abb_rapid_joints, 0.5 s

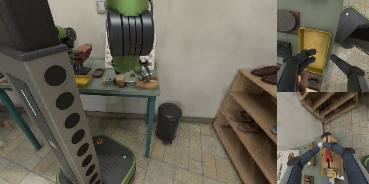R joints -43 -27 89 -103 -48 -93, 384 -181 900, 64 -39 -66, -77 -36 -53, 22, tips 0 -16 146, 12 8 143, -12 37 146. L joints 10 -42 114 11 -101 20, 147 220 882, 15 8 -98, -85 -50 -17, 36, tips 0 27 145, 12 -25 146, -12 -26 146. Torso joints 815. Base. Camera -292 -503 1265, 72 42 -56, 52 -86 2
T_ROB_R: MoveAbsJ [-43.5,-27.1,88.9,-103.1,-48.1,-92.8], vmax, fine, tool0;
T_ROB_R: g_MoveTo 21.6;
T_ROB_R: Set_thumb [0.0,-16.4,145.8];
T_ROB_R: Set_index [11.5,7.6,143.0];
T_ROB_R: Set_middle [-11.5,37.0,146.2];
T_ROB_L: MoveAbsJ [10.0,-41.7,114.4,10.7,-100.8,20.1], vmax, fine, tool0;
T_ROB_L: g_MoveTo 35.7;
T_ROB_L: Set_thumb [0.0,27.0,145.2];
T_ROB_L: Set_index [11.5,-25.2,146.2];
T_ROB_L: Set_middle [-11.5,-26.3,146.3];
Set_torso [814.5];
Set_base [0.0,0.0,0.0];

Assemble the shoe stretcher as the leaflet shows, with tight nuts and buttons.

T_ROB_R: MoveAbsJ [-40.8,-28.3,83.1,-121.8,-44.0,-86.0], vmax, fine, tool0;
T_ROB_R: g_MoveTo 18.9;
T_ROB_R: Set_thumb [0.0,-15.6,145.3];
T_ROB_R: Set_index [11.5,3.1,141.1];
T_ROB_R: Set_middle [-11.5,37.5,146.2];
T_ROB_L: Set_thumb [0.0,27.1,145.2];
T_ROB_L: Set_index [11.5,-25.5,146.3];
T_ROB_L: Set_middle [-11.5,-26.4,146.2];
Set_base [0.1,0.0,0.0];
